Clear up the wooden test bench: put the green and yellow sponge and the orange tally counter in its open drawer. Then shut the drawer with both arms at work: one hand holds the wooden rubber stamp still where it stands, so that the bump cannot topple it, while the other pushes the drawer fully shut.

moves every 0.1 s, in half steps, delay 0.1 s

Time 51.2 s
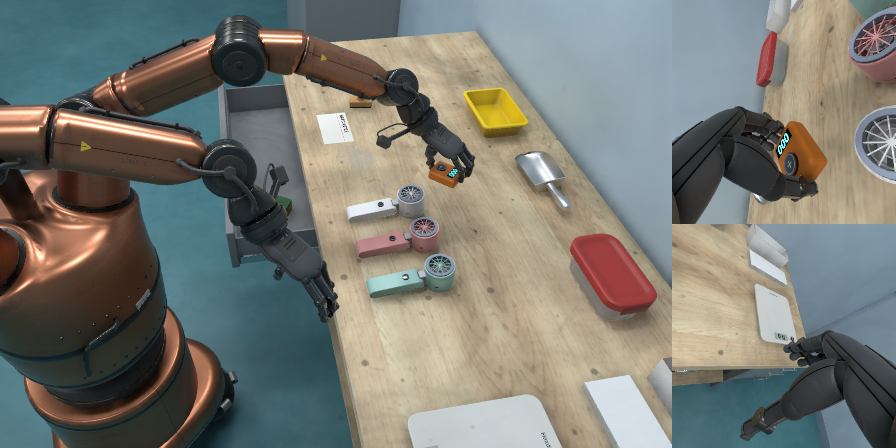C546 R494659375500600500583500444081t513490603i518589604m503589605r489590602e397598382 L559684478523596516420509560056t512495605i518427606m503426605r490426602e459615479

L414486561500522500500t501462491i499521497m500512498e446438576
L410498560500522502500e446450571
L407506558500522502500e448460562
L405508558500522500500
L405508558500520500500t501464492i500520498m501511498
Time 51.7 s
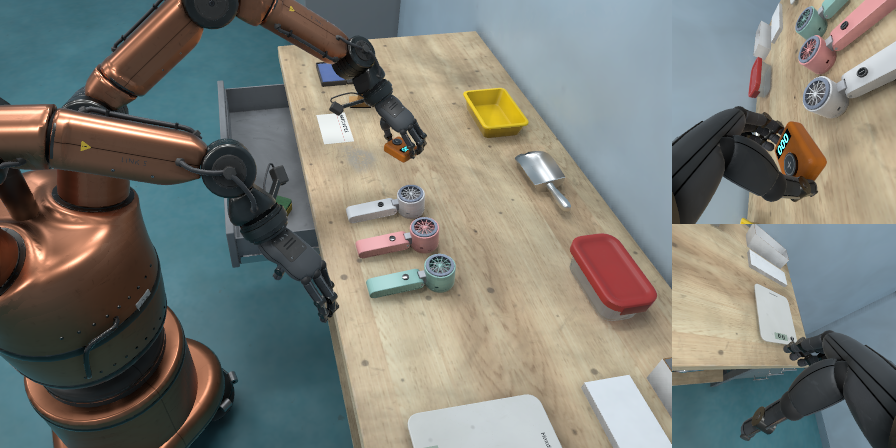C546 R494659375500600500583500444081t513490603i518589604m503589605r489590602e397598382 L537683492525596512433509573056t512495605i517427605m503426605r490426602e447603494

L405508558500520502500t501466493i500519498
L407508556498522502500t501467494i500518499m501510499r500504500
L407510556498522502500t501468495i500517499m500510499
L407510558500522500500t502465493i499519498
L405508558500522500500t502462491i499521497m500512498r500505500
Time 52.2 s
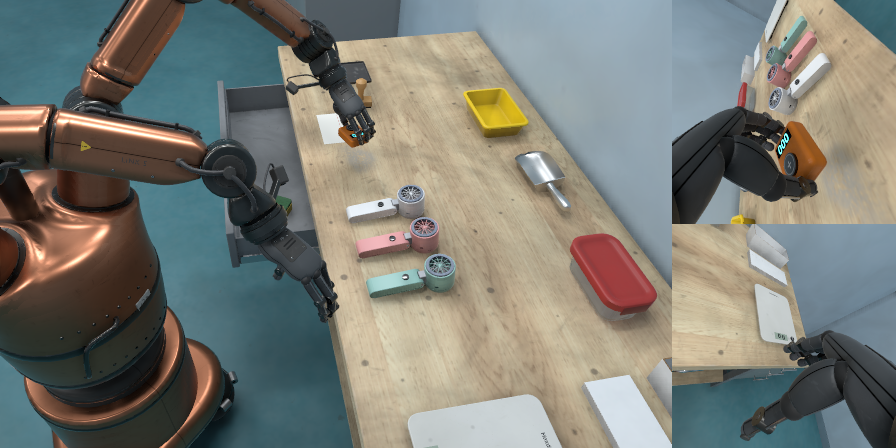C546 R494659375500600500583500444081t513490603i518589604m503589605r489590602e397598382 L509686509527596506450509586056t512495605i518426605m504426605r490426602e433596505

L403506558500520502500t502460490i499522497m500513498
L406508560500520502500t503459490i500523497r500506500
L408510560500522500500
L407510558500522502500t503460490
L409510556500520502500e481506525
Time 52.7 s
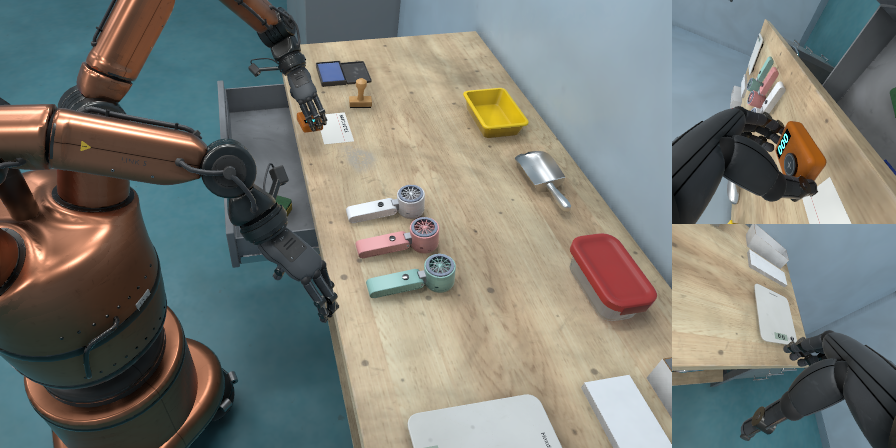C546 R494659375500600500583500444081t513490603i518589604m503589605r489590602e397598382 L484688525528596500469509595056t512495605i518427605m504426605r489427602e427594510

L409510556500522500500t502461491i499522497
L409514558500522500500t502462492r501504500
L417534555500524502500t502464492i499520498m500512498
L428558547500526502500t502465493
L452582531500526502500t502466493i499519498
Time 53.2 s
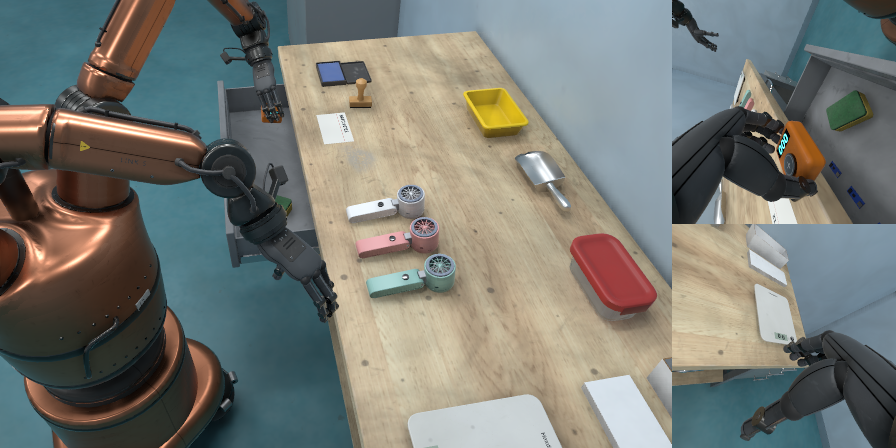C546 R494659375500600500583500444081t513490603i518589604m503589605r489590602e397598382 L461696539527596494490509599056t512495605i519427605m504425605r489429602e425601519

L474596518500524500500t502467494m500511498
L491604507500524500500
L499606504500522500500e528582538
L500606502502518500500e523582533
L500602500502514500500t503464493i499520498m499512498e522580525
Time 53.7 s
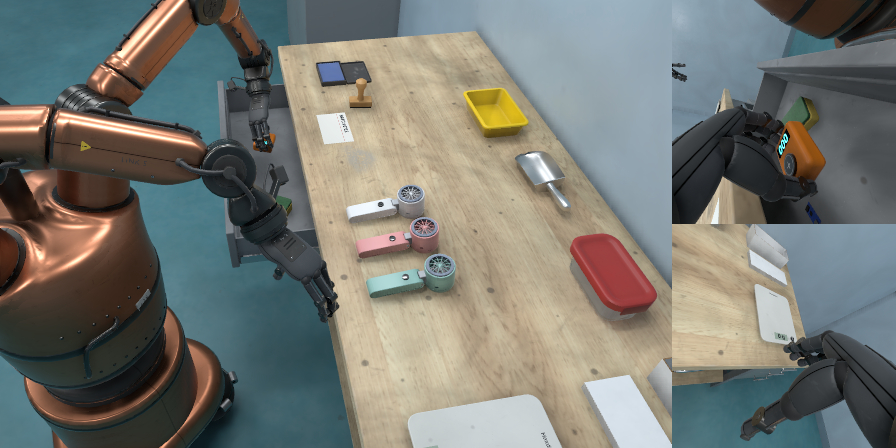C546 R494659375500600500583500444081t513490603i518589604m503589605r489590602e397598382 L457724542525596488511509599056t512495605i518427605m504425605r489429602e433622530

L502584498500508500500t503462491i499522497m499513498e517570518
L504564497t503460490r501504500e510554513
L502546500502500500500
L500532500
L500516500
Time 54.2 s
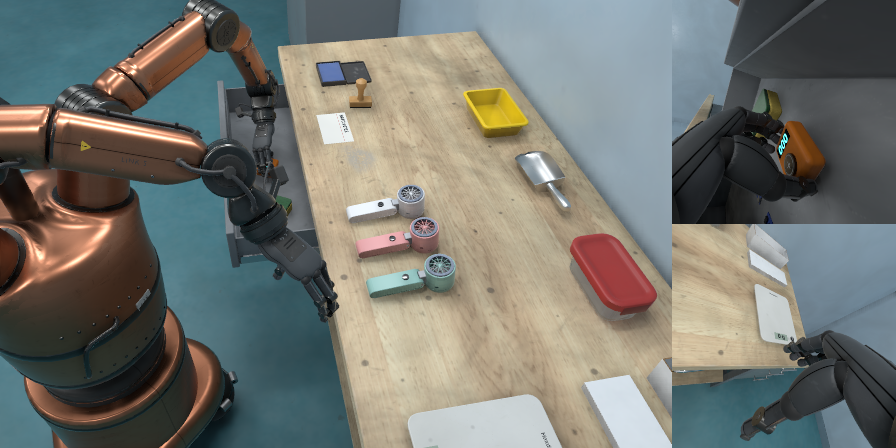C546 R494659375500600500583500444081t513490603i518589604m503589605r489590602e397598382 L458741542525596488515509598056t512495605i518426605m503426605r489429602e436636533

Lt503462492
L498502500t503464492i499521498
Lt503465493i499520498m500512498
R498500502500498500500 Lt502473497i499515499m500509499r501502500
R488510512500490498500 L500500500t500491500i500505500m500503500r500501500
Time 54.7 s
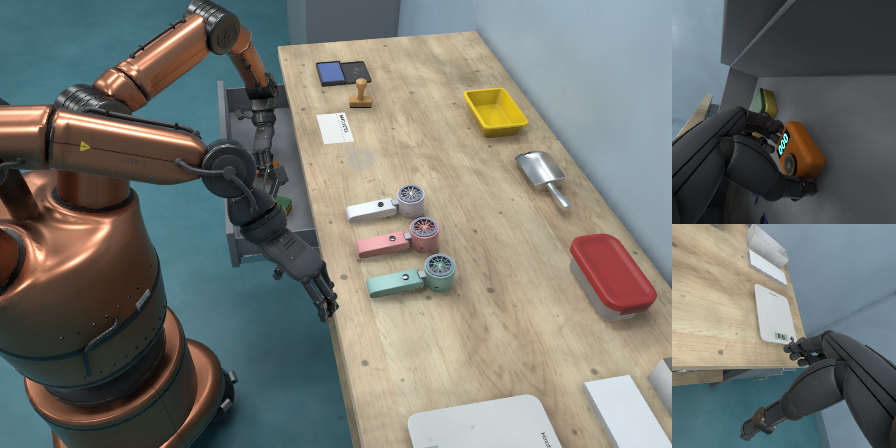C546 R494659375500600500583500444081t513490603i518589604m503589605r489590602e396598382 L458742542525596488515509598056t512495605i518426605m503425605r489429602e436637534

R475522526501482496500 L500492500500498502500t500501500i500499500m500499500r500499500
R465532537503474495500 L500470500499490504500t500503500i500497500m500497500r500496500
R458538545503468495500 L500442498499482504500t500504500i500495500m500495500r500494500
R452542545503466493500 L500416500499472504500t500513498i500487499m500487499r500488500
R450542548505464493500 L502402502499466506500t500509499i500491500m500492500r500490500
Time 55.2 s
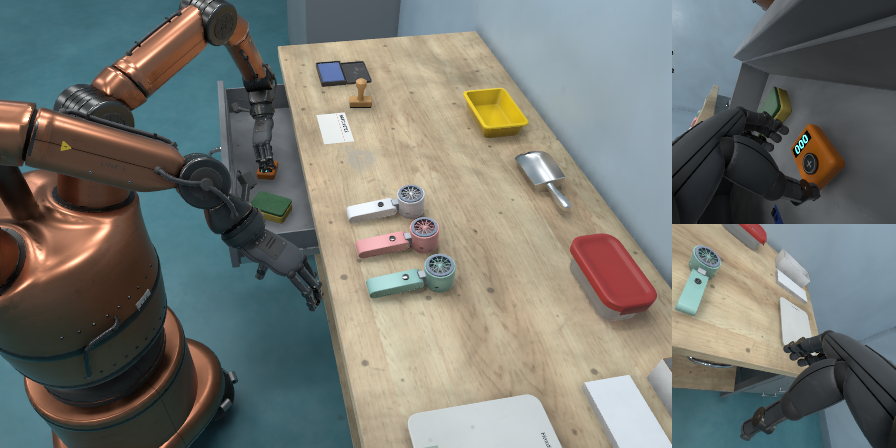C546 R486667384504600502593497464081t513490603i518589604m503589605r489590602e390593380 L458733542524597490505509599065t512500605i518422605m503421606r489425602e435631532

R453542549505464495500 L502394500497464507500t500505500i499497500m500497500
R456542547503464495500 L502392498497464507500t501499501m500502500e465412469
R456544547503464493500 L500392498497464508500
R454546547505464493500 L500394500497464508500
R455546549505464495500 L504398501497464507500t500499500
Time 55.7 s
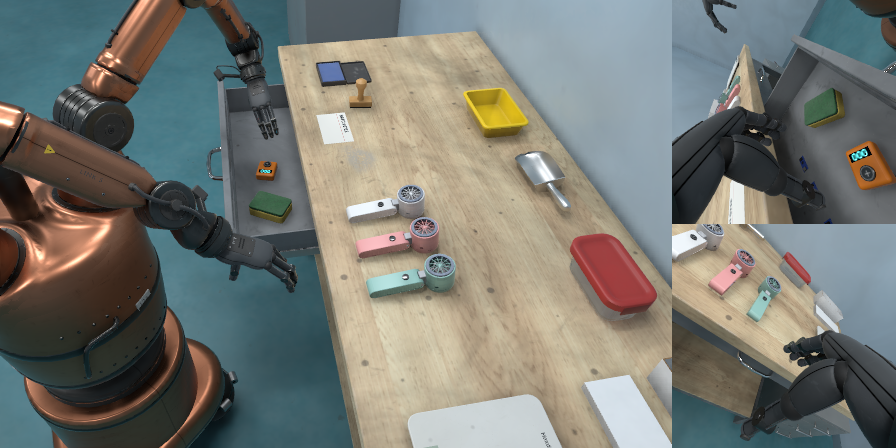C546 R472680398509599508600491500081t513490603i518589604m503589605r489590602e385588385 L458701542519598496467510594077t513506605i517416606m503416605r489416602e426603521

R457544549503466495500 L511404505497464507500
R458542546503466493500 L523416509497464507500
R456544545503464493500 L537430515497464507500
R454544545503464493500 L552446523497464507500
R456542547503466493500 L565464531497464507500
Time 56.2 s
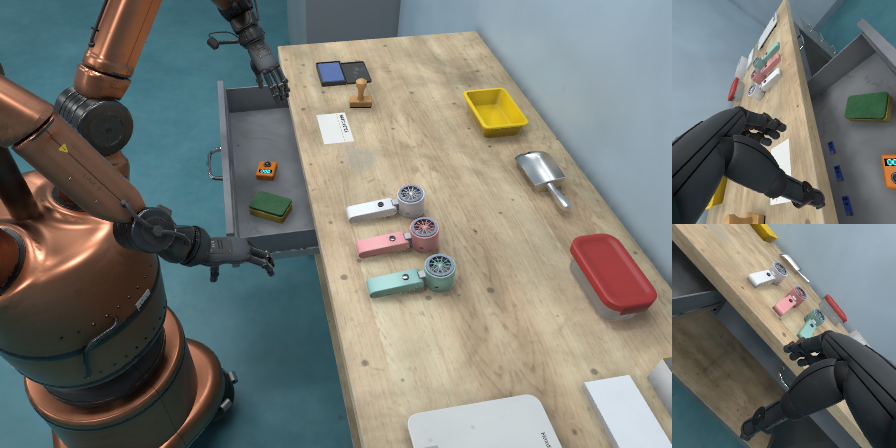C546 R461691410510599514594486530081t513490603i518589604m503589605r489590602e388588397 L464681545514599499439509579077t513505604i517416606m503416605r489416602e420593513

R457540549503466495500 L578480539497464507500
R459542548505464495500 L591492543499464506500
R458542545505464493500e530526512 L599496542499464506500
R458542545503464493500e529528516 L603496542499464506500
R454540547503464495500e528530514 L601494544499462506500
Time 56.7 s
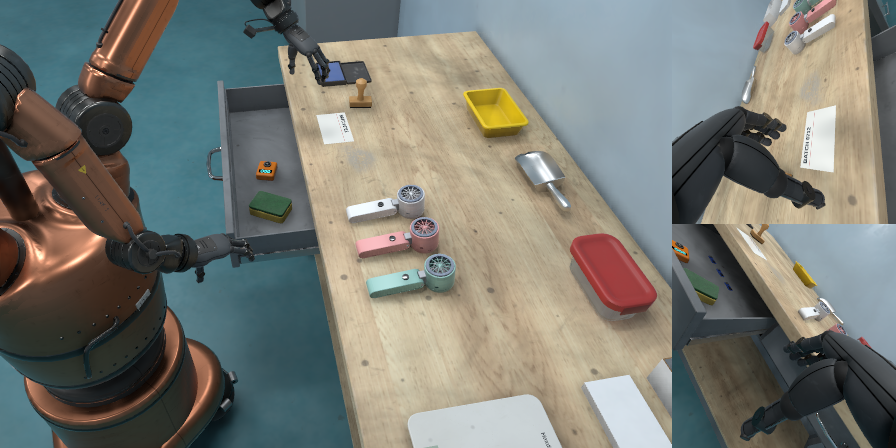C546 R450702423510597520579479558081t513490603i518589604m503589605r489590602e394594401 L488677555507600501416506554077t513505604i517416606m503416605r489416602e427598515

R454542547503464495500 L600494546499462506500
R454542547503464493500 L595496543499464506500
R456542547503466493500 L589500540499466506500
R456542547505466495500 L571500532499474504500
R456542547503464495500e530542524 L552498523500482502500
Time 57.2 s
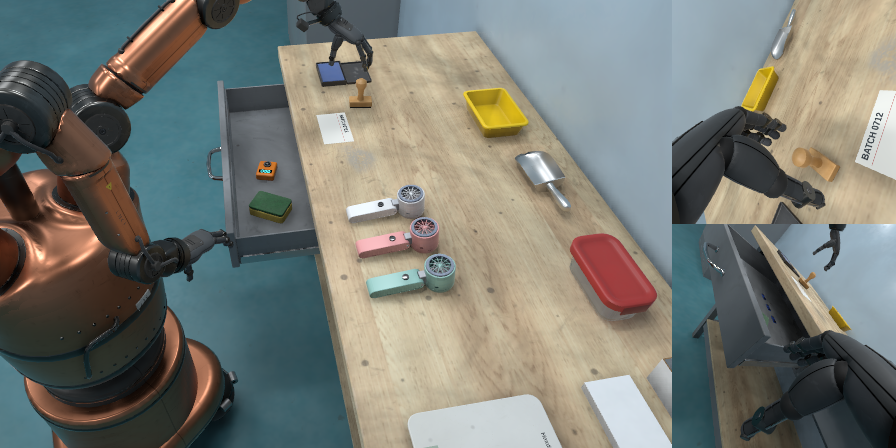C546 R436715438508596527551473582081t513490603i518589604m503589605r489590602e404605405 L515676567500600500402500522077t513505604i517416606m503416605r489416602e442618519

R456542547503464493500e527542530 L526498512500490500500
R458542546503464493500e525544531 L507500505500496500500
R460542546503464495500e522546529
R466544543503464495500e520548527
R487546534503466493500e522554523
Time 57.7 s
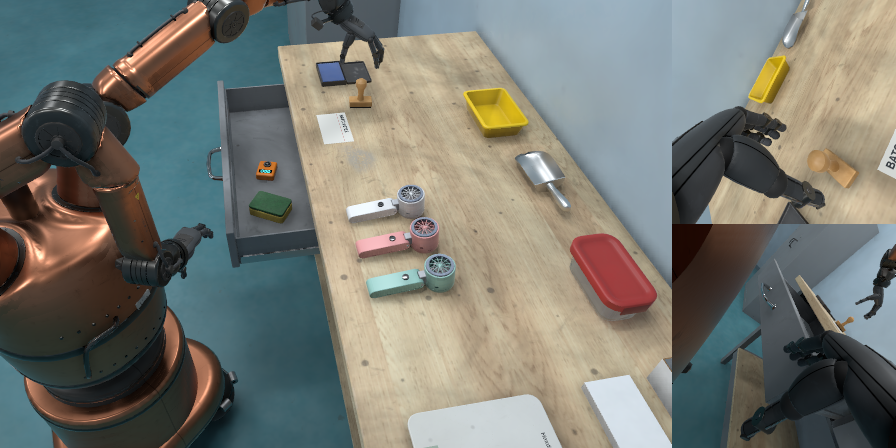C546 R425727450502595532519469593081t513490603i518589604m503589605r489590602e410617414 L518676569500600500402500517077t513505604i517416606m503416605r489416602e444622520

R506546525503468493500e521556519
R514540514503474495500
R517530506502482498500
R512514502
hold
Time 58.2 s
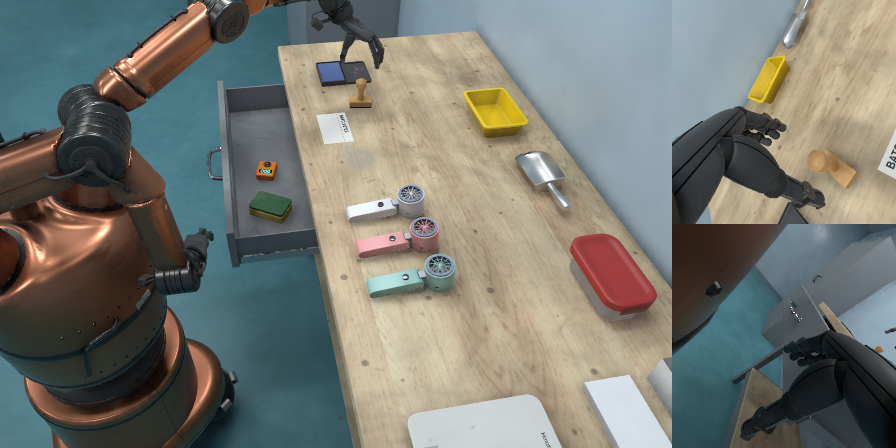C546 R428736454499594534498466594081t513490603i518589604m503589605r489590602e414627416 L518676569500600500402500517077t513505604i517416606m503416605r489416602e444622520

hold
hold
hold
L506520501t500495500i500504500m500505500r500505500
L510542503
R500500500 L508552503t500495500i500504500m500505500r500505500
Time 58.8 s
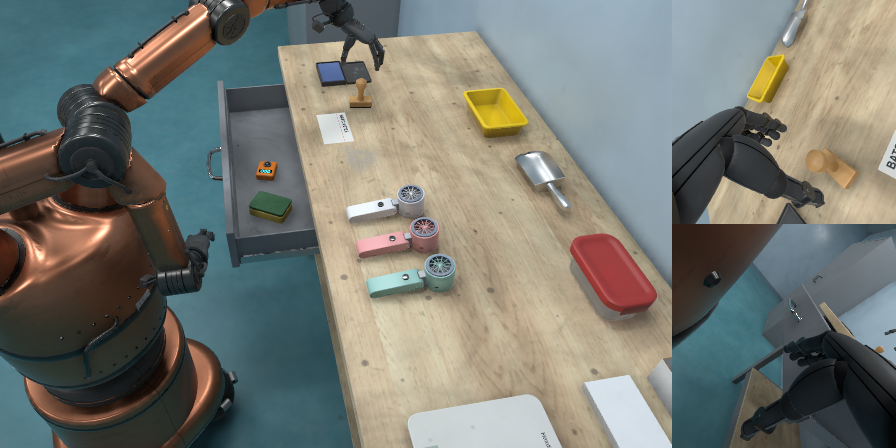C546 R428736454499594534498466594081t513490603i518589604m503589605r489590602e414628416 L519679569500600500402500518071t513503605i517419606m503419605r489419602e445623520

L504548501t500496500i500504500m500505500r500504500
L500538500t500497500i500504500e497510507
L498528498t500495500i500502500m500501500e497502505
L498514498t500483500i500508501m500504500
Lt500495500i500502500m500502500
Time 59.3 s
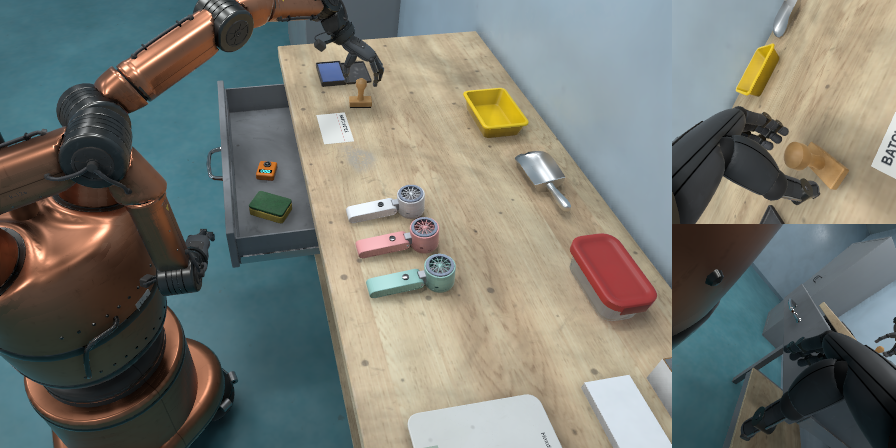C546 R428736454499594534498466594081t513490603i518589604m503589605r489590602e414628416 L520690569500600500402500517056t513493605i517425606m503424605r489424602e446628522

Lt500504500i500499500m500499500
Li500497499m500498500
Lt500495500i500503500m500506500r500506500
Lt500490500i500510500m500512500r500512500
Li500511500m500512500r500512500
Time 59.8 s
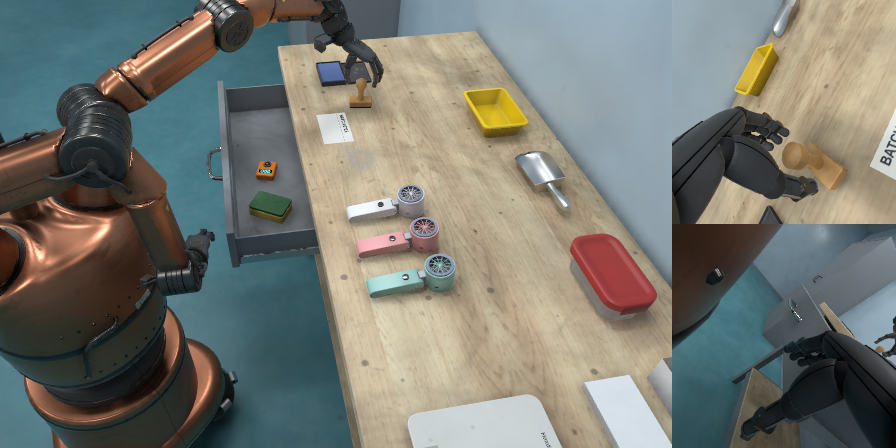C546 R428736454499594534498466594081t513490603i518589604m503589605r489590602e414628416 L520690569500600500402500517052t513492605i517427606m503428605r489427602e446628522

Lt500490500i500510500m500512500r500512500
Lt500491500i500508500m500505500r500505500
Lt500497500i500506500m500505500r500505500
Li500502500m500501500r500504500
Lt501490497i500507498m500505499r500508500
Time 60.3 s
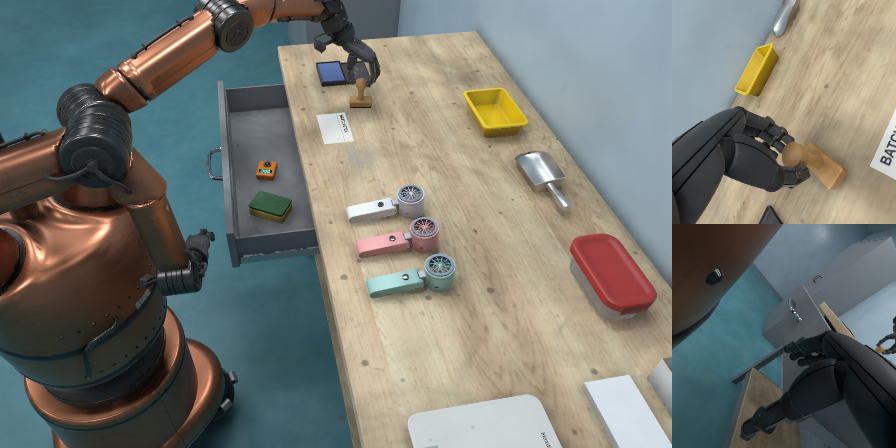C546 R428736454499594534498466594081t513490603i518589604m503589605r489590602e414628416 L520690569500600500402500517027t513481605i517441606m503442605r489441602e446628522

Lt502477493i500514496m500508498r500504500
Lt502475491i500515495m500508497r500504500
hold
Lt502480493i499514496r500503500
Lt502482494i499513496m501506498
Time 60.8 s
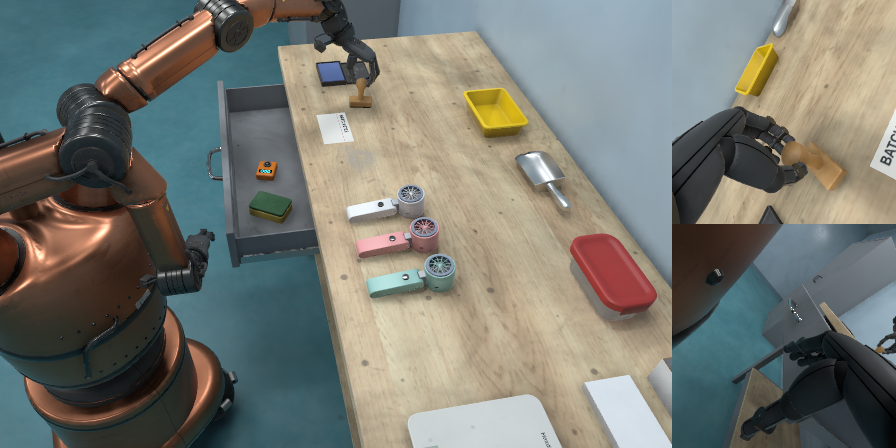C546 R428736454499594534498466594081t513490603i518589604m503589605r489590602e414628416 L520690569500600500402500517021t513477604i518442605m503444605r489448602e446628522

Lt501485496i499511498m501505499
Lt501488497i499509498m501504499
R502500500 Lt501491498i499507498
R521504503 L500502500t501493498i499506498m500503499
R540510508502500500500 Lt501496499i500504499m500502499
R548512509504504499500 L500502500m500501500
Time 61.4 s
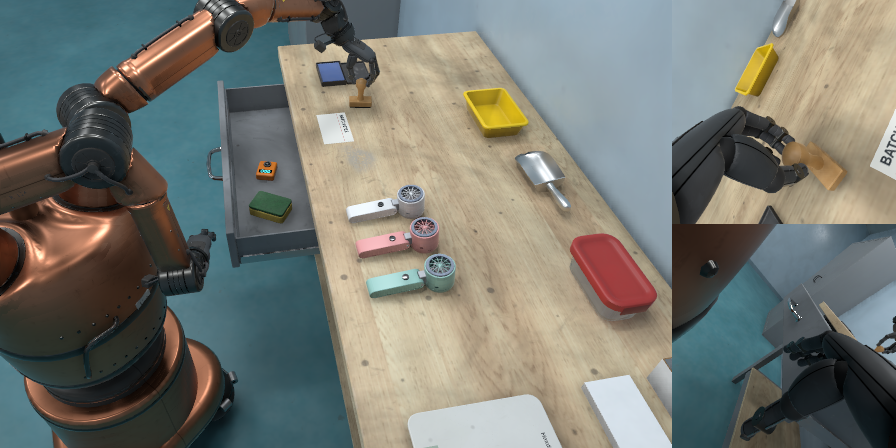C546 R431737455499594534498466594081t513490603i518589604m503589605r489590602e415630416 L520690569500600500402500517023t513479604i518442605m503444605r489449602e446628522

R550510511506510497500 Lt501492498i500505499
R557508516510520497500 Lt501488497i499507498m500503499
R570508522514530496500r498501500 Li499508498
R576508523518534495500r495501500e510538486
R576508523517534493500r497501500 Lt501487497i499509498m500504499
